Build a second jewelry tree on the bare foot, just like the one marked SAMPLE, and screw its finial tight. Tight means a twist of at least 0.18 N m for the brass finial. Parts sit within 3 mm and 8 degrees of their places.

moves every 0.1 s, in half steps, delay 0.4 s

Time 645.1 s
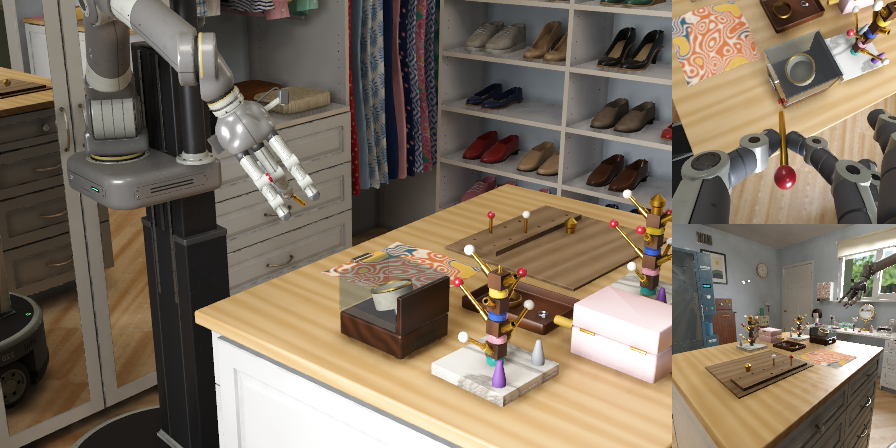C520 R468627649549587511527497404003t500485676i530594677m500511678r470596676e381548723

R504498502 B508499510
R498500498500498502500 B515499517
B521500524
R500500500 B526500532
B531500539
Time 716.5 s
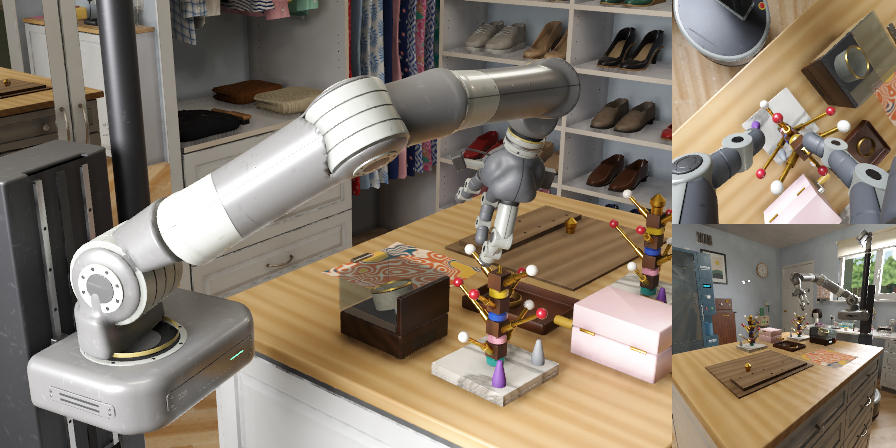C520 R560637605476595520502480598039t500468676i530622659m500530678r470622660e503567523

R496498500 B446502461
B441502456
B436503454
B433503452
B433503453
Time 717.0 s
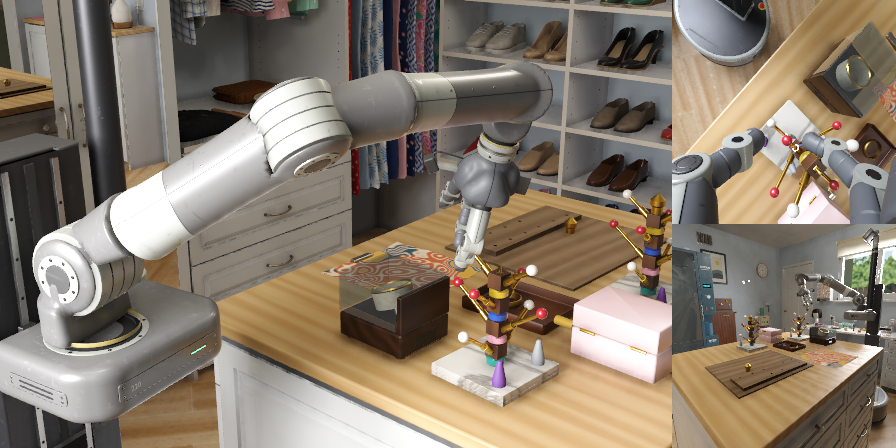C520 R546637600478595523512480597039t500468676i530622659m500530678r470622660e479567525

R500500500 B433503453
B434503453
B438503455
B442503459
B448502464
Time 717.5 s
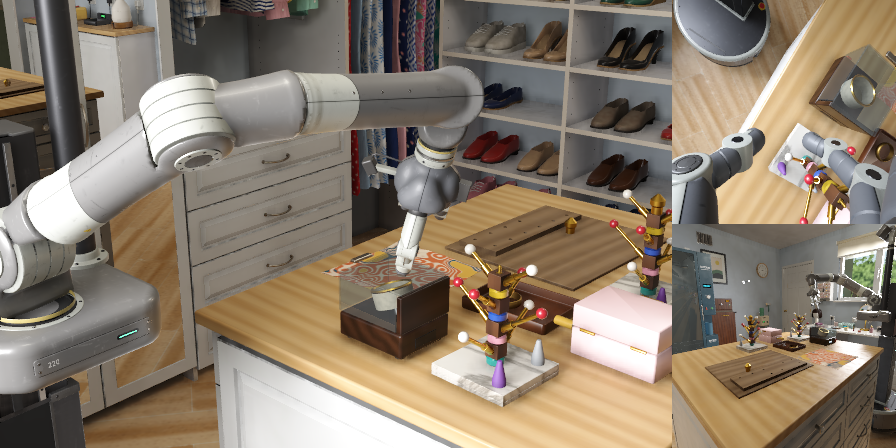C520 R521637596483595526531480593039t500468676i530622659m500530678r470622660e443567534

B454502469
B462501473
B471501479
R502500500 B480501486
R502502500 B489501493
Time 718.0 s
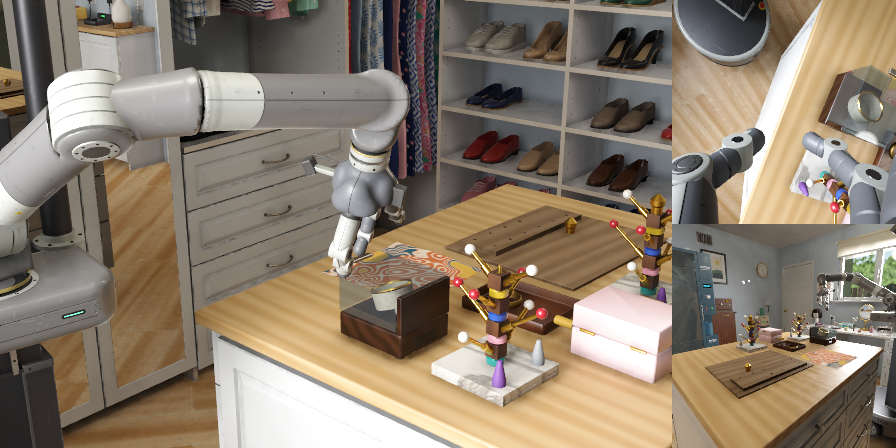C520 R501637596488595529545480587039t500468676i530622659m500530678r470622660e415567547

B496500497
R502500500 B496501495
B491501490
B486501485
B481501482
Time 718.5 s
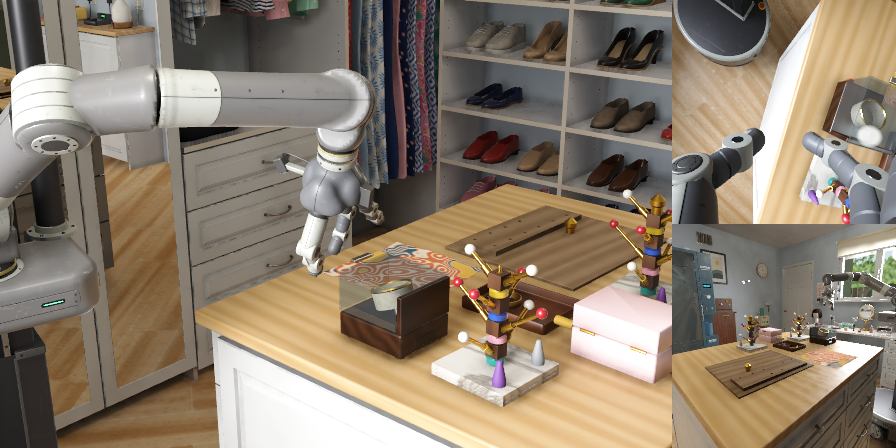C520 R494637597489595529549480585039t500468676i530622659m500530678r470622660e407567552

B476501479
R498500498 B472501475
B467501471
B463501466
B459502462
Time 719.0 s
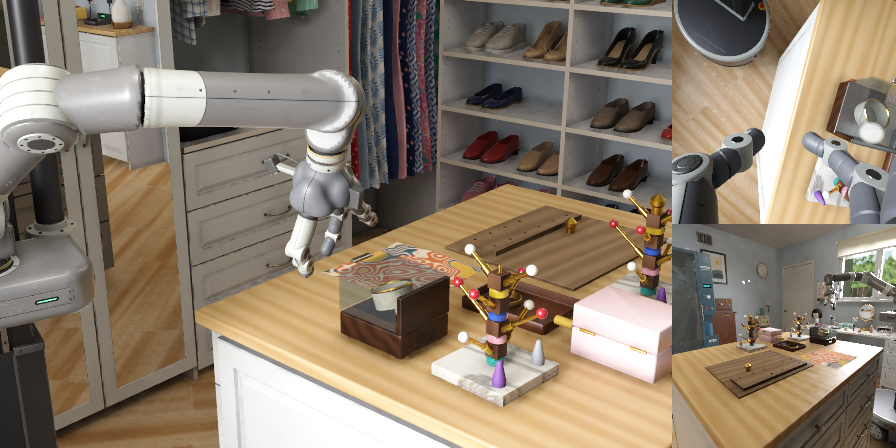C520 R490637595490595530554480582039t500468676i530622659m500530678r470622660e398567556

R500500500 B455502457
B451502454
B447503450
B444503446
B441503445
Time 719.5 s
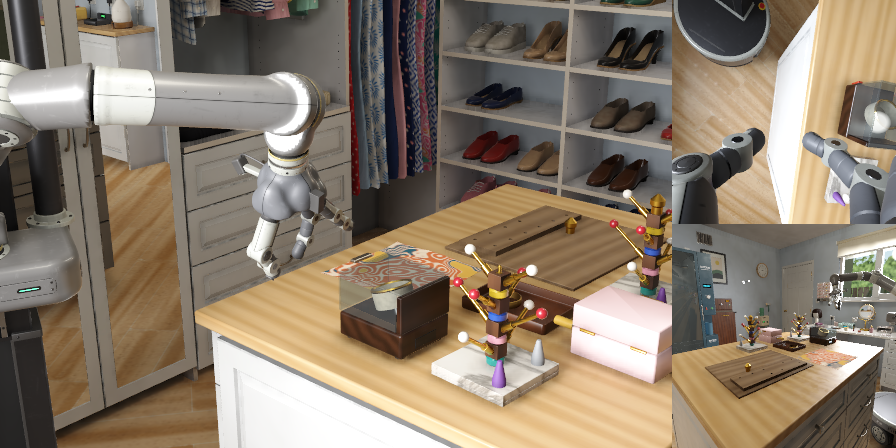C520 R475637593495595531564480574039t500468676i530622659m500530678r470622660e378567567

R500500500 B438503442
B436504439
B434504436
B432504435
B430504434
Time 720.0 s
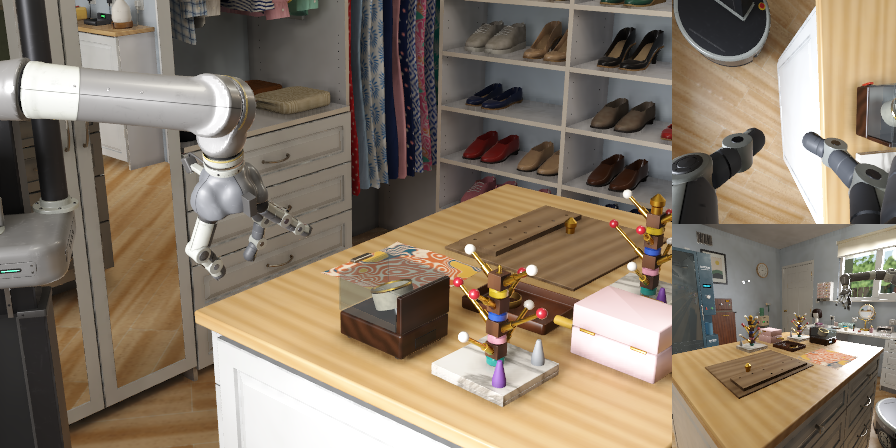C520 R454637594501595531578480559039t500468676i530622659m500530678r470622660e353567590

B429505432
R500500500 B428505430
B427505431
B427505431
B427505431
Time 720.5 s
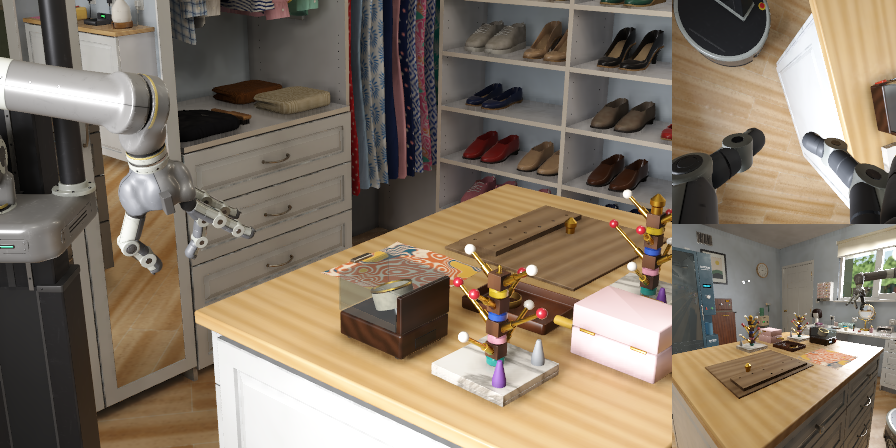C520 R428637601509595530590480537039t500468676i530622659m500530678r470622660e329567623

B427505432
R500500500 B428505432
B429505433
B431505435
B432504437
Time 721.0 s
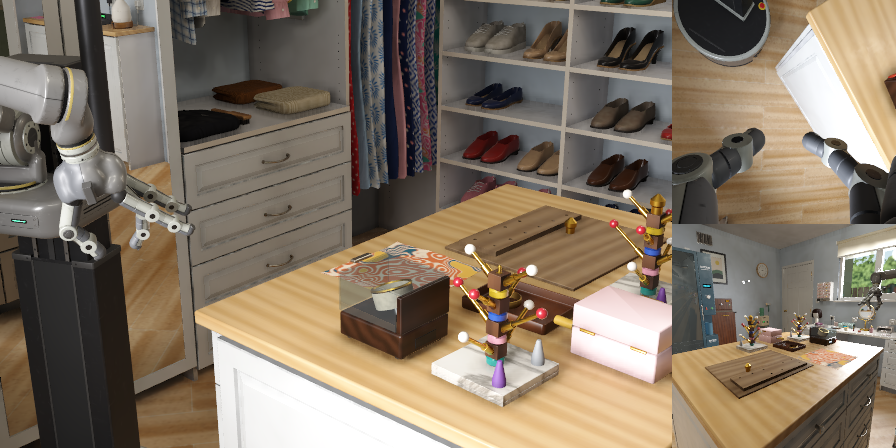C520 R403637616517595526597480511039t500468676i530622659m500530678r470622660e313567664

B434504439
B436504440
B438504443
B442503447
B445503450
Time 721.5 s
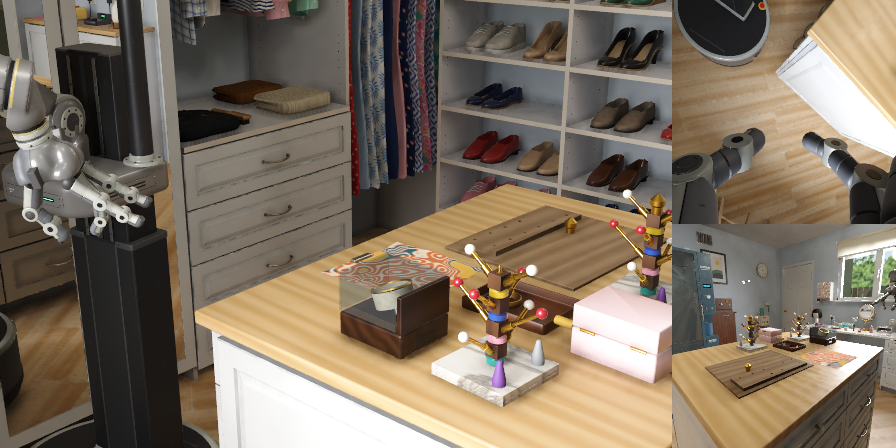C520 R384637636523595521597479485039t500468676i530622659m500530678r470622660e310567705

B448503452
R500500500 B451502456
B455502460
B459502463
B463501468
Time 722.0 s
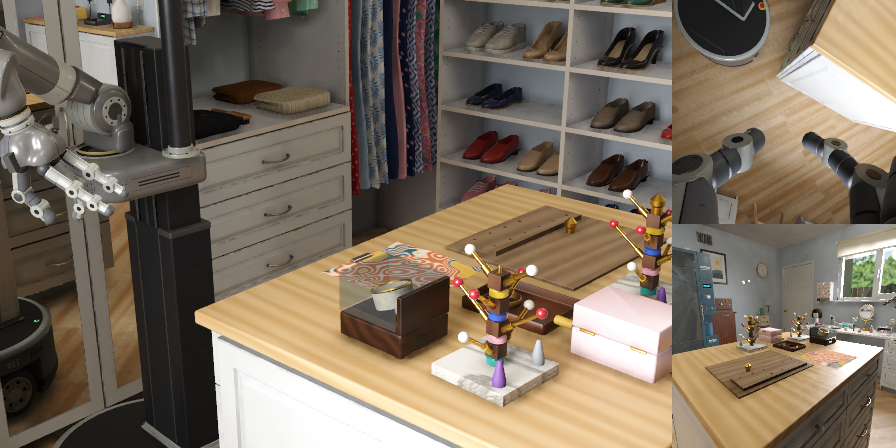C520 R372637656527595515591480464039t500468676i530622659m500530678r470622660e315567739

B468501473
R502500498 B473501476
B477501480
B481500485
R502500500 B486500489
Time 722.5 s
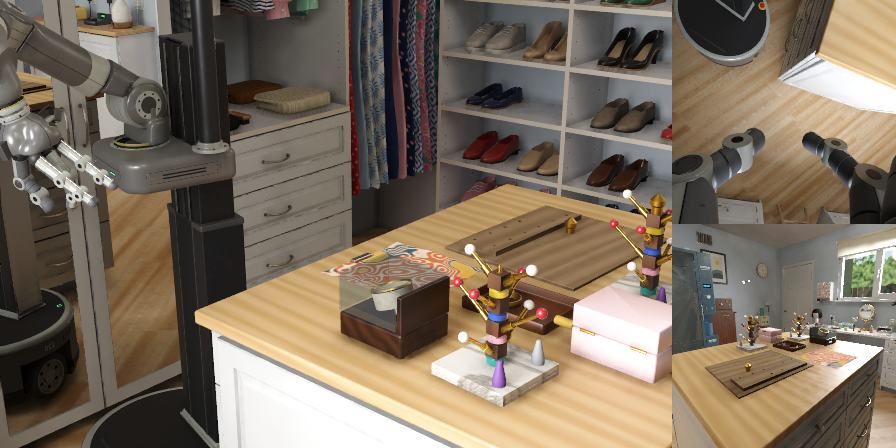C520 R367637672529595511584480450039t500468676i530622659m500530678r470622660e323567762

B491500492
B496500496
B496500500
R500500500 B490500507
B481500517
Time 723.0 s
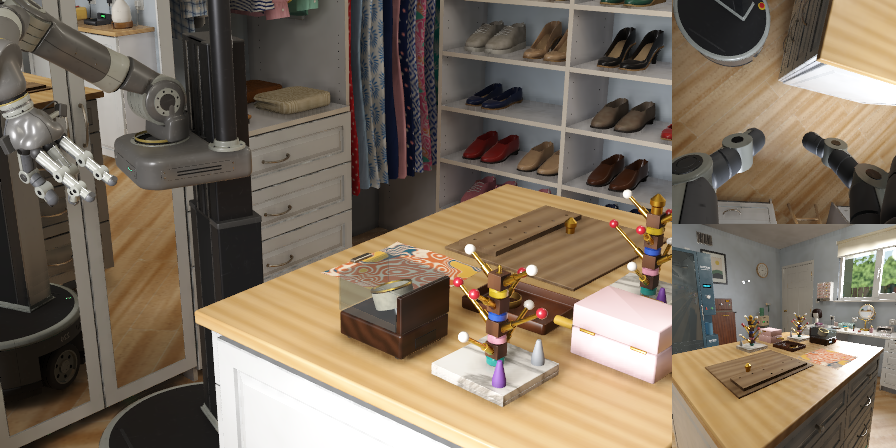C520 R367637679530595509581480445039t500468676i530622659m500530678r470622660e328567770

B473499528
R506498502500498502500 B464499538
R506500500 B456498544
B450497551
B444497556
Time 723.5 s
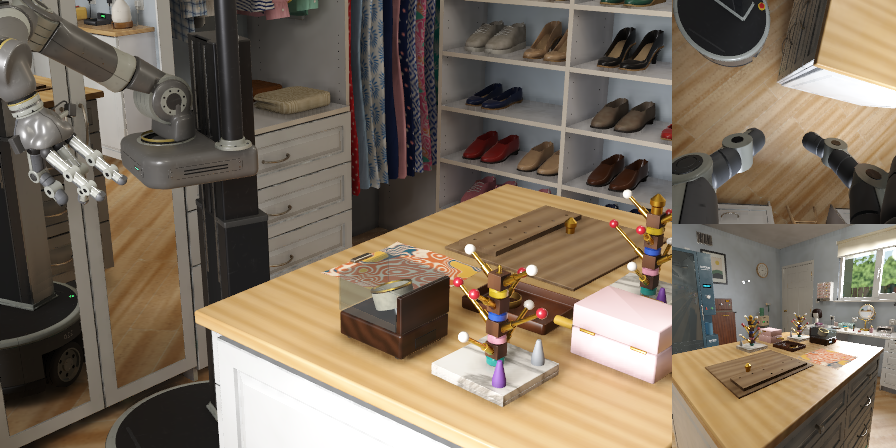C520 R376637681530595510582479447039t500468676i530622659m500530678r470622660e338567771

B439496559
B435496563
B433495564
B432495564
B432495563
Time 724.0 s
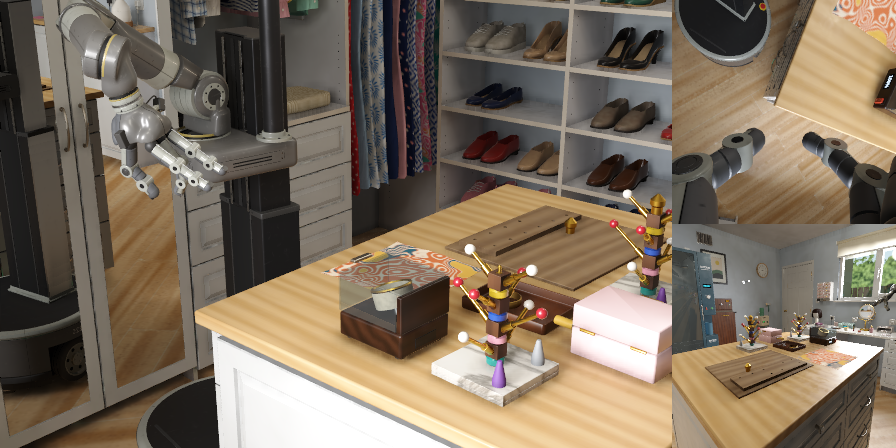C520 R426637692527595515591480463039t500468676i530622659m500530678r470622660e375567774

B433495561
R500498502 B435496559
B439496554
B444496551
B450497545
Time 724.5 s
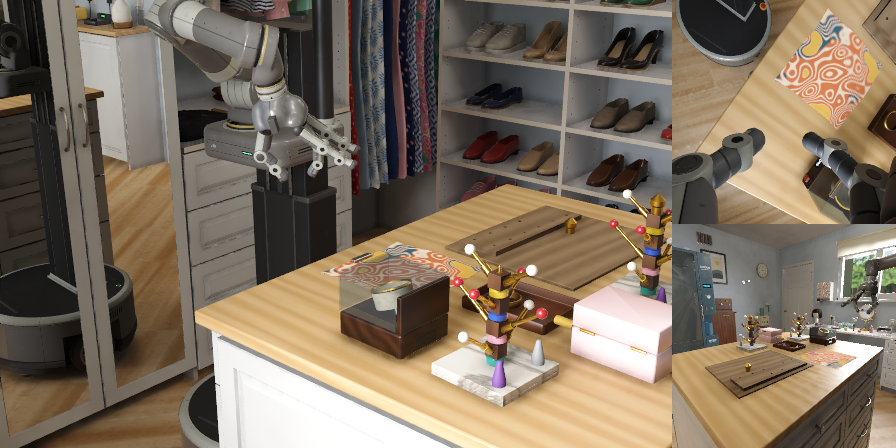C520 R497637726522595522597480489039t500468676i530622659m500530678r470622660e421567789

R496500498 B456498537
B464498531
B472498525
B481499516
R496502496 B490499507
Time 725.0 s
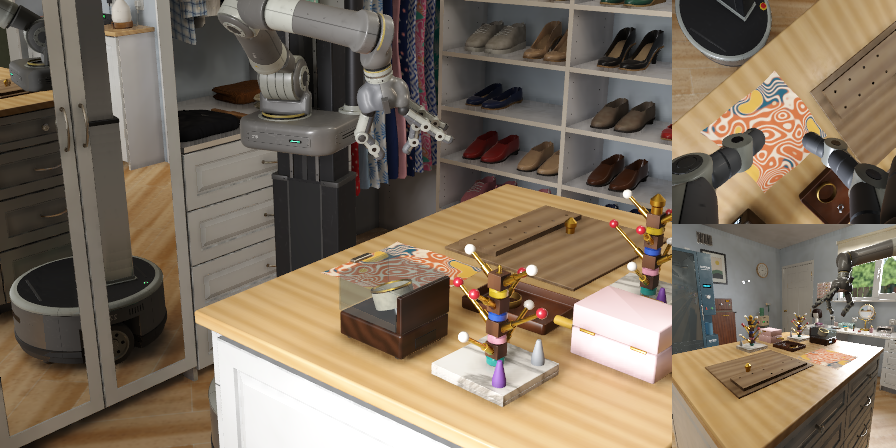C520 R540637762517595525598481508039t500468676i530622659m500530678r470622660e454567810

hold
hold
hold
hold
R500498502
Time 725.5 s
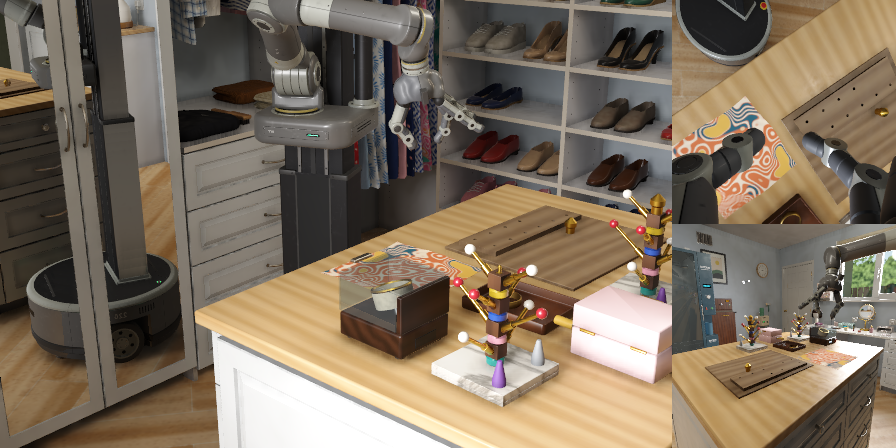C520 R550637774516595526597480513039t500468676i530622659m500530678r470622660e462567817

hold
hold
B500500501
B504500507
B510500519
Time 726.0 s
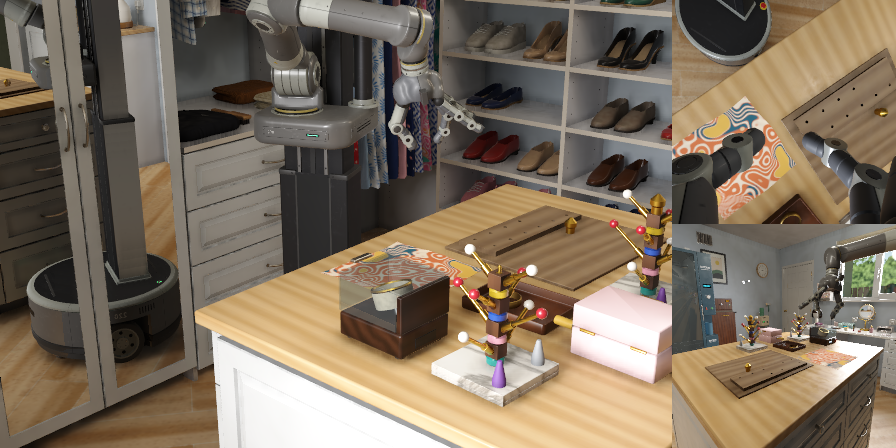C520 R551637774516595526597480513039t500468676i530622659m500530678r470622660e462567817

B517501534
R502502500 B524501548
R504500502 B530502559
R502500500 B534502569
B537503574
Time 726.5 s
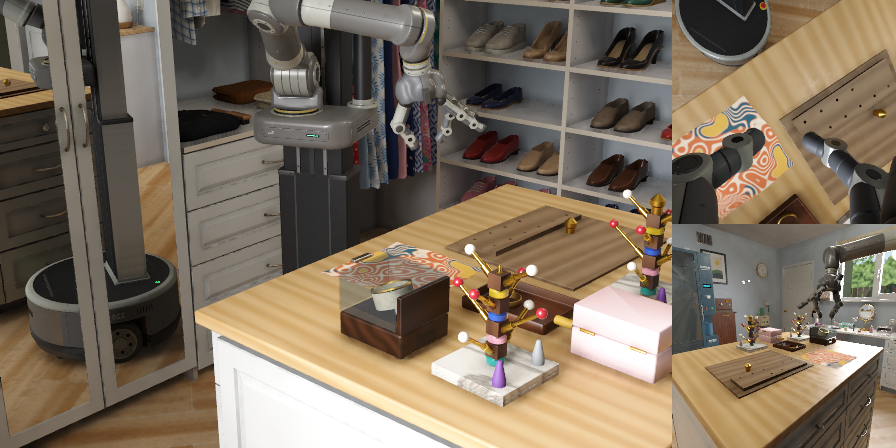C520 R556637774515595527596480518039t500468676i530622659m500530678r470622660e465567812

B539503577
B540503577
R500500500 B538503575
B536503570
B532503562
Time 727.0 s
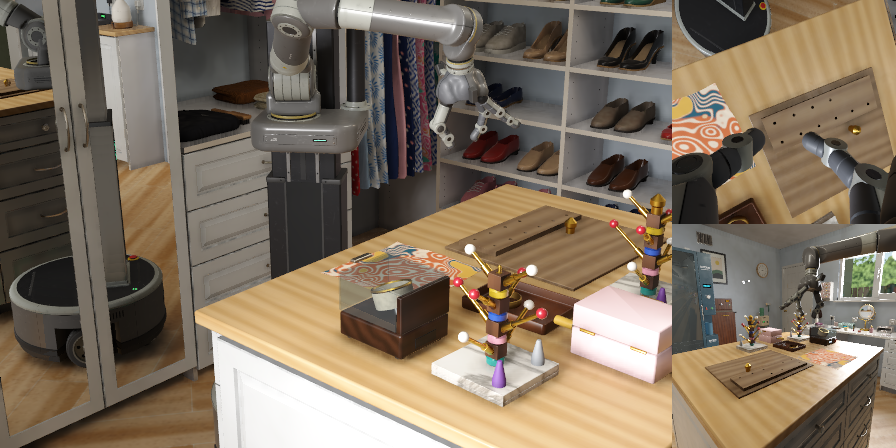C520 R582637780508595530589480541039t500468676i530622659m500530678r470622660e485567794

B527502551
R498498500 B520502538
R498498498 B513502525
R498498500 B507501511
R496500498
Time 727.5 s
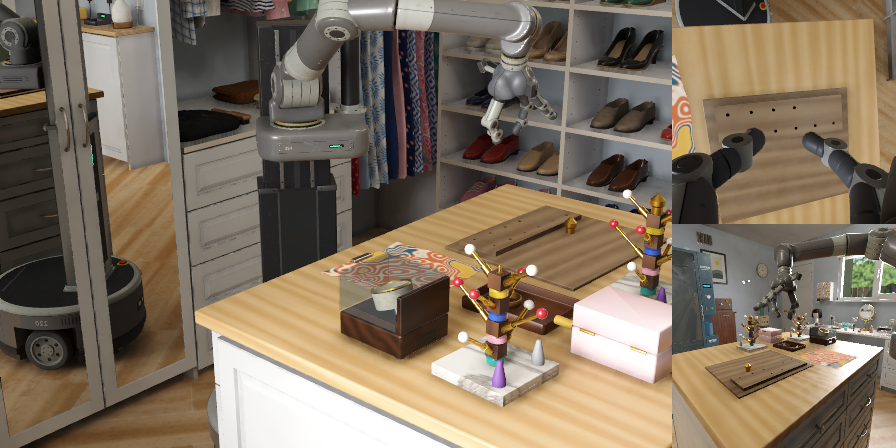C520 R605637790500595531577480560039t500468676i530622659m500530678r470622660e509567782

hold
hold
hold
hold
hold
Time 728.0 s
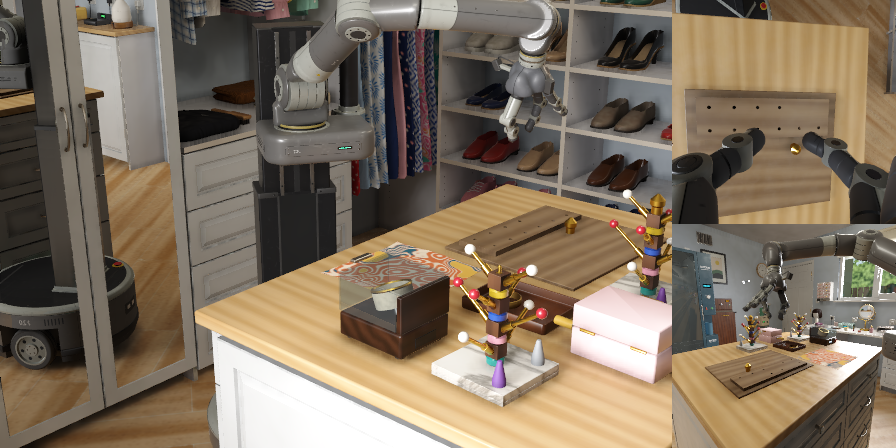C520 R610637793498595531574480565039t500468676i530622659m500530678r470622660e513567780

hold
hold
R510508500498496500500 B500500500
R524520498496490498500
R540542498492484496500
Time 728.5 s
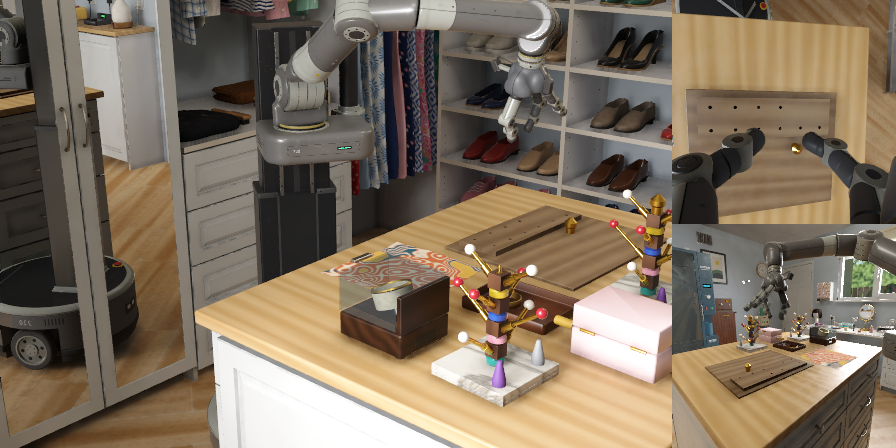C520 R610637793499595531574480565039t500468676i530622659m500530678r470622660e513567780

R552564498488478496500
R558576498484472494500
R560584498484468494500
R560586498482468494500e562552514
R560586496482468492500
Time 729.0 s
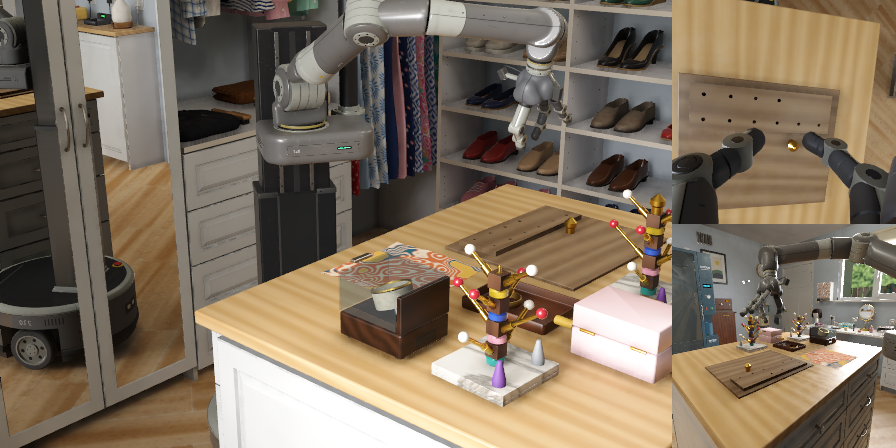C520 R620648793497597524563483576039t500468676i530622659m500530678r470622660e522572781

R560586498482468492500
R558584498482468492500
R550578498484472492500
R540568496488478494500
R522550496492488494500
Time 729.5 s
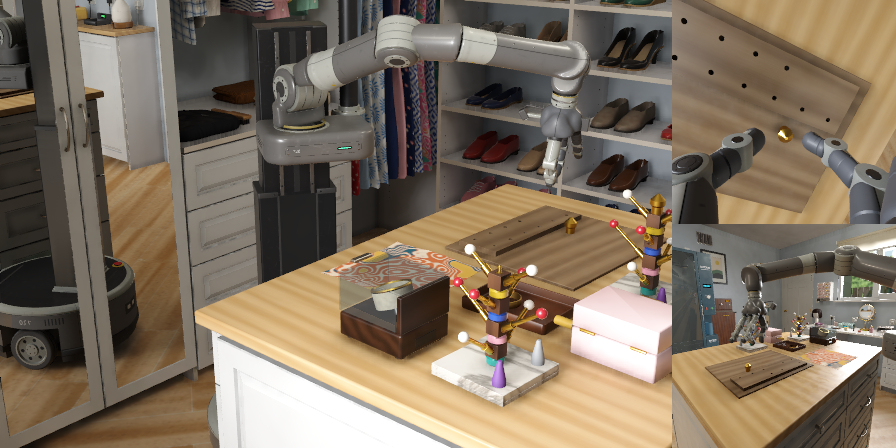C520 R636672792497600508536494593039t500468676i530622659m500530678r470622660e539585787

R508532498496494496500
R502512500
hold
hold
hold
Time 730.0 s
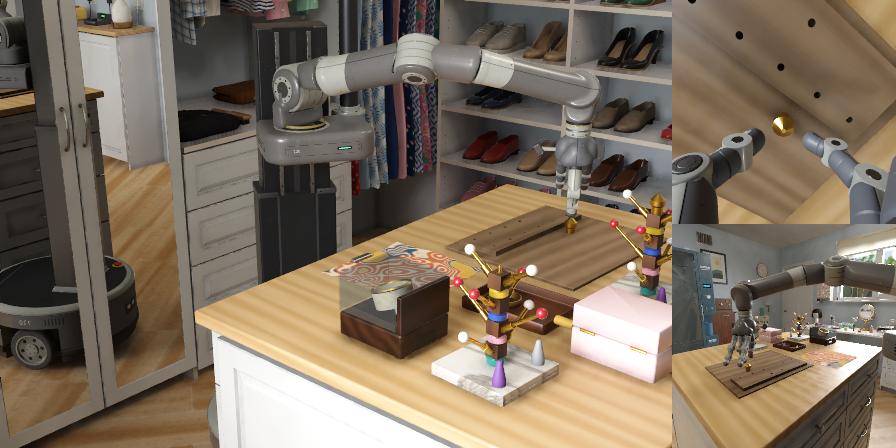C520 R644686791499600500522500598039t500468676i530622659m500530678r470622660e548594791

R498512500
R500524500e500518494
R500534500e502526492
R500534498
R498528500
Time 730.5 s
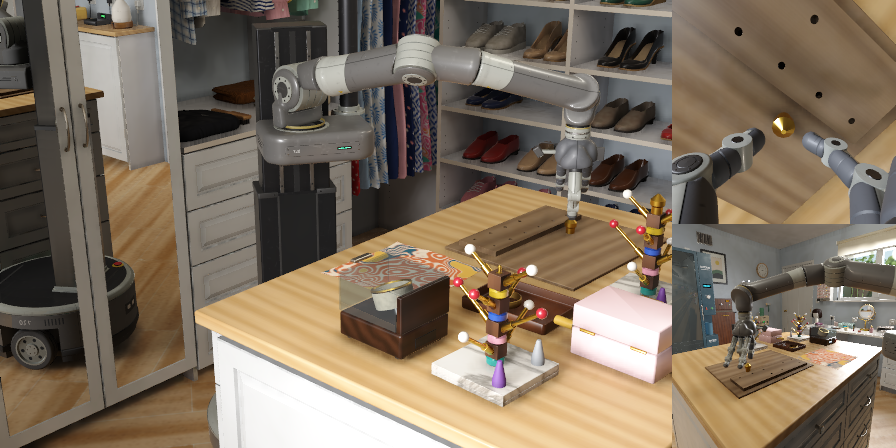C520 R644687791500600500522500598039t500468676i530622659m500530678r470622660e548595791

R500518500
R500510500
hold
hold
Rt500505500i500503497m500494500r500503497
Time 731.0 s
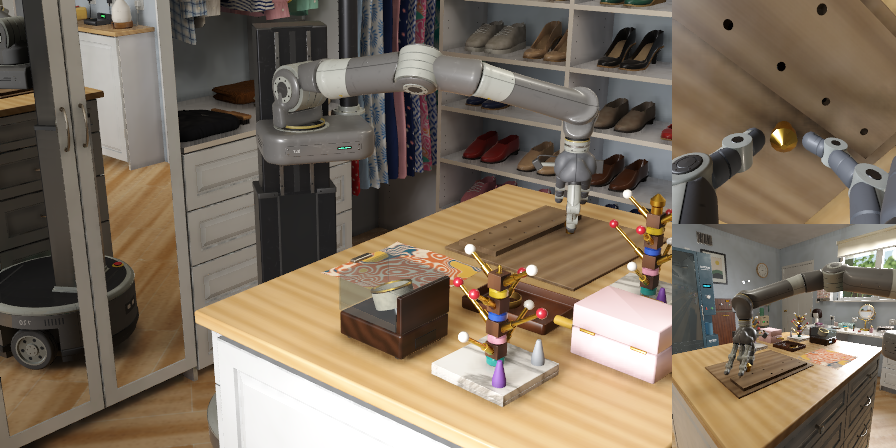C520 R644695791500600500522500598039t500468676i530622659m500530678r470622660e548600790

hold
Rt500505500m500494500
Rt500505500m500494500
Rt500505500m500494500
Rt500505500m500499500
R498492500t500502499i500503497m500495498r500503497
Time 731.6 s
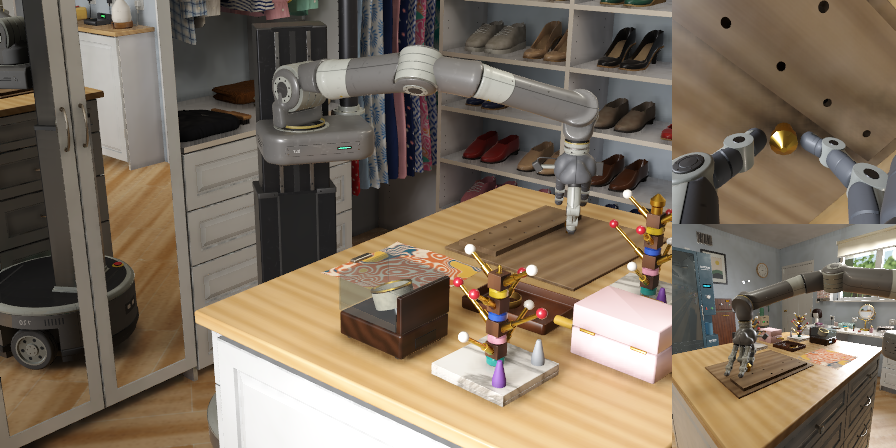C520 R644695791500600500522500598030t500472676i530621660m500525678r470621660e548600790

R498482500t500505498i500500499m500490496r500500499
R500470500t500507497i500496503m500485494r500496503
R500460500i500493505m500487495r500493505
R500464500t500508498i500494505m500487496r500494504
Ri500496503r500496503
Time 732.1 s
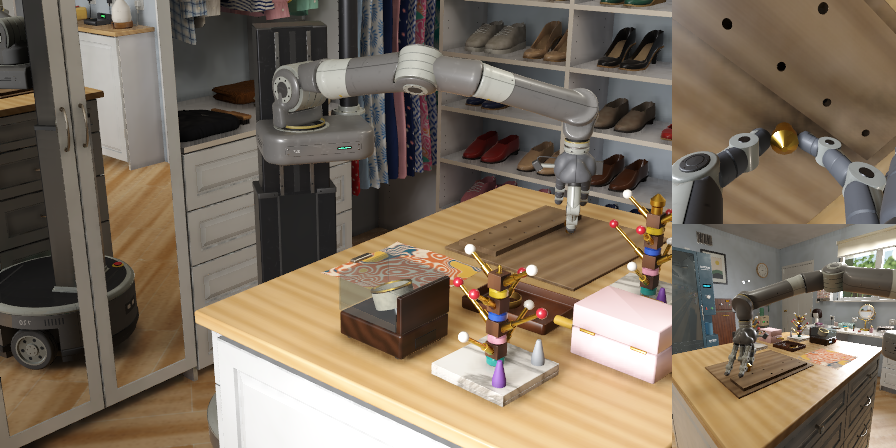C520 R644694791500600500522500598026t500474676i530620661m500523679r470620661e548599790

R500496500i500499501
hold
hold
R496488510t500508497i500499501r500499500
R494478524500496500500
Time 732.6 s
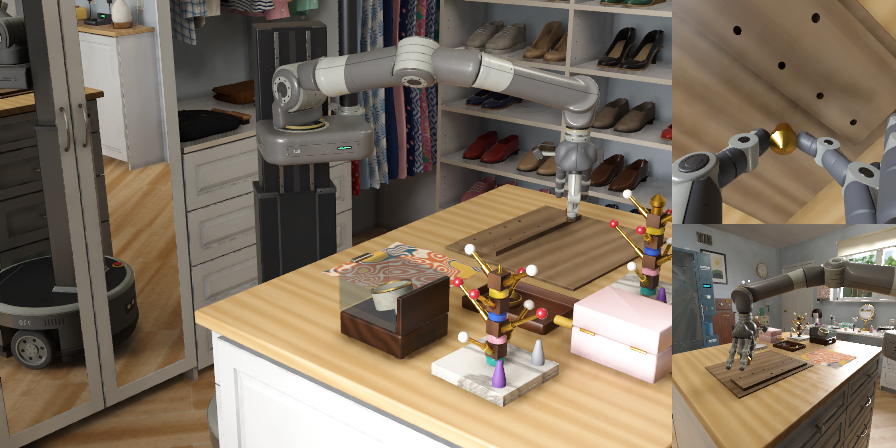C520 R644687791500600500522500598025t500474676i530610669m500522678r470607671e547596790

R492466546500494500500
R488460564500492500500e492468506
R485456580500490500500e492466508
R481456586500488500500
R483454590500486500500
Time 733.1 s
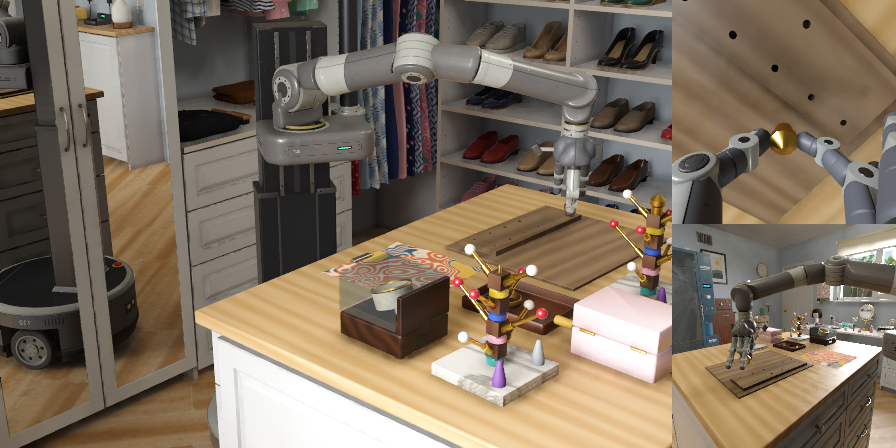C520 R643683797500600500519500598025t500474676i530608671m500523678r470602674e546592791

R483456590500486502500
R483456592502486502500
R481456592502486502500e502472524
R481456590500486500500e504476524
R483456592500486500500e506474530
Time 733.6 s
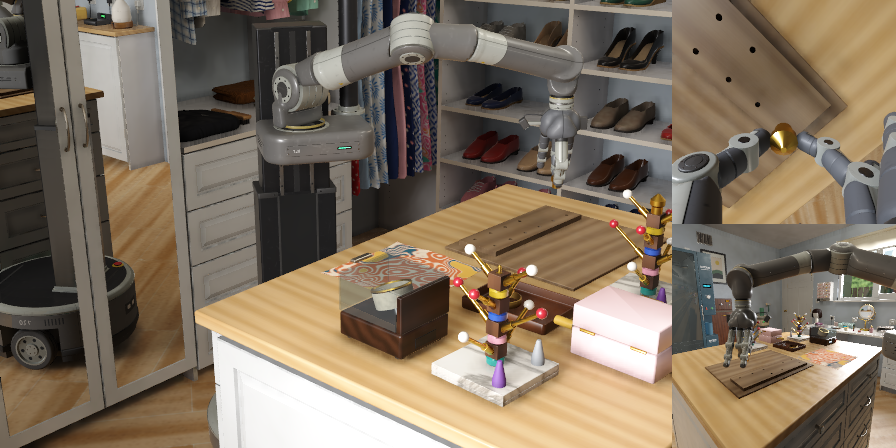C520 R638670823500600499506500600025t500475676i530608670m500523678r470601674e545581795

R483458592502486502500e506476532
R483458592502486502500e508478534
R481456590500488500500e508476536
R483456588500488500500e508476538
R483462580500490500500e508482536
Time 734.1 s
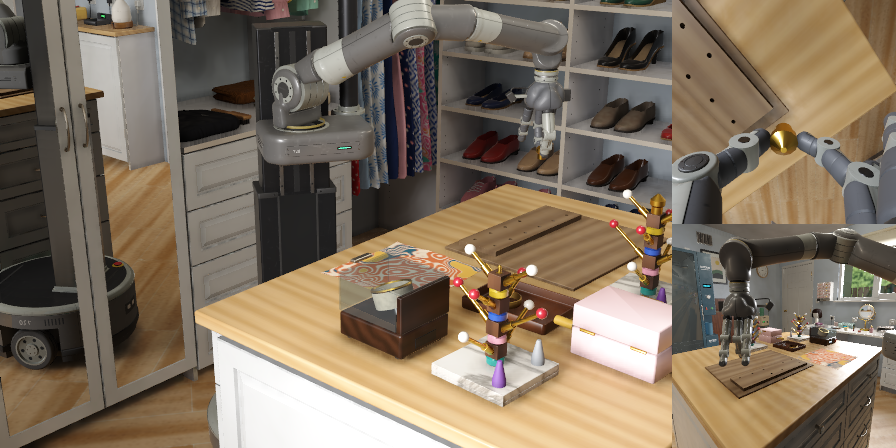C520 R633658848500600500493500600025t500475676i530608670m500523678r470601674e546573803

R488468566500492500500
R492478546502494500500
R494486528
hold
R500498502
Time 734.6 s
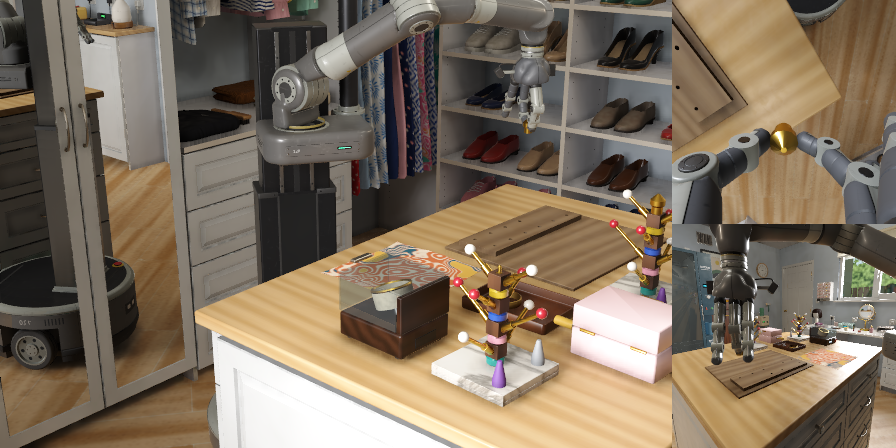C520 R629649868500600499484501599025t500475676i530608670m500523678r470601674e548567813

R500498500
hold
hold
hold
B498500497
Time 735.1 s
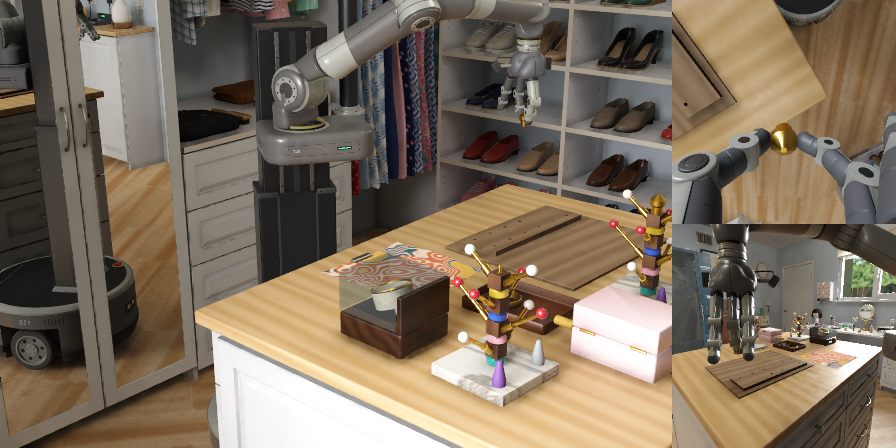C520 R628647872500600500483500598025t500475676i530608670m500523678r470601674e548567815

B493500487
B485500474
R498498498 B477501461
B471501449
B466502441
R500500500 B462502434
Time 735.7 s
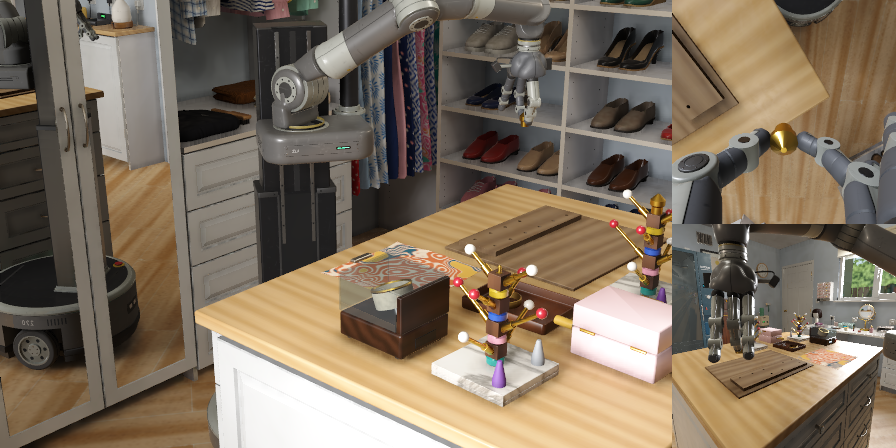C520 R628647869500600500487500599025t500475676i530608670m500523678r470601674e545566815

B459503430
B458503427
R498498498 B459503429
B461502433
B464502439
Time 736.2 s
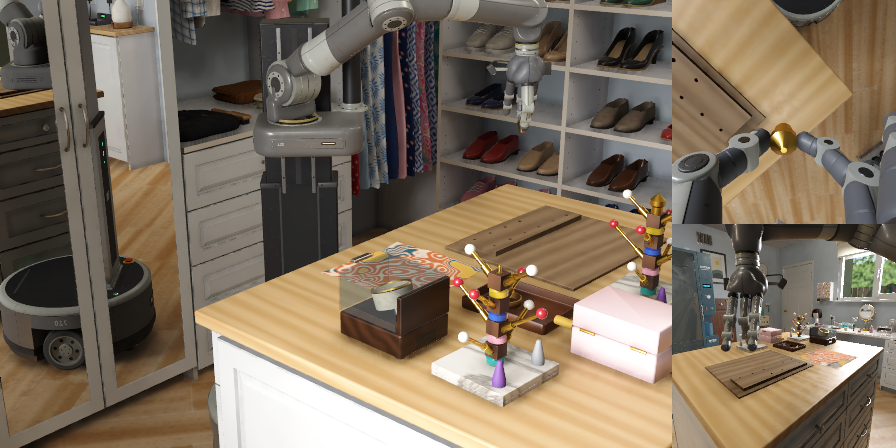C520 R622647851500600500510500599025t500475676i530608670m500523678r470601674e529567819

B469502447
R500500500 B475501457
R500500500 B483501471
R502500502 B491500483
R502500502 B499500493
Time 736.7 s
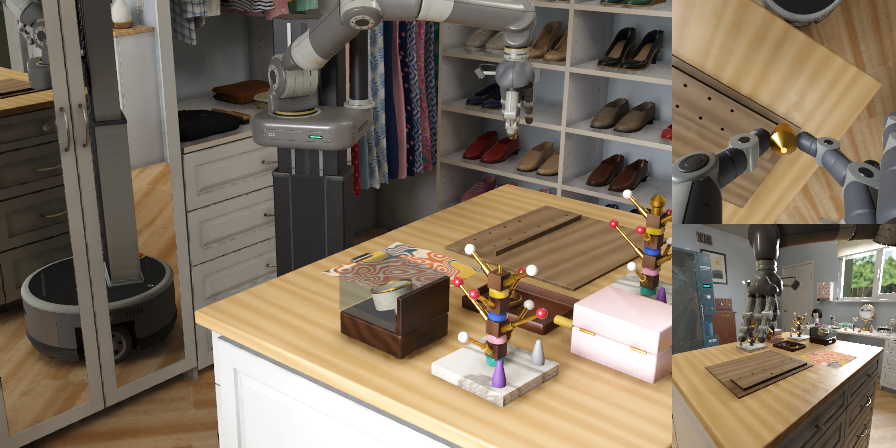C520 R612647836501600500534500594025t500475676i530608670m500523678r470601674e514566827

B507500492
B516500485
R496498496 B526500475
R496498494 B534499467
B541499459
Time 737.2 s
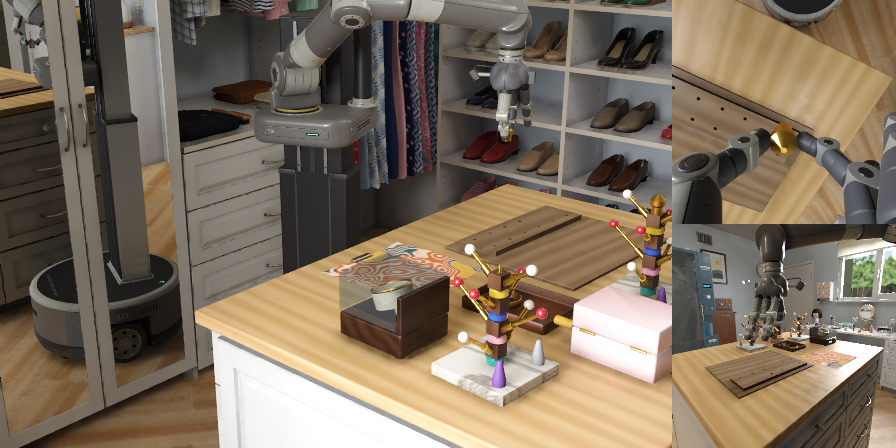C520 R608647830500600500541500591025t500475676i530608670m500523678r470601674e510567828

B548498455
R496498500 B555498449
B560497445
B564497441
B566496439
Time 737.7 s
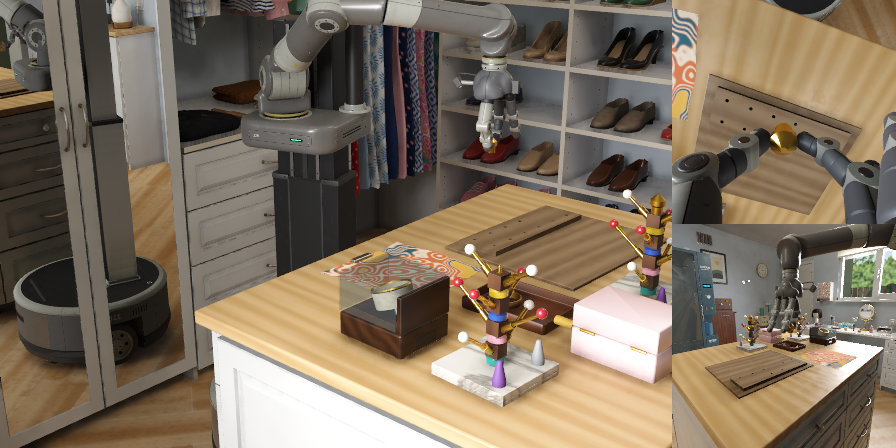C520 R589647797500600500552500586025t500475676i530608670m500523678r470601674e491566807

B568496437
B569496437
R498498500 B568496438
B566496440
B563496444
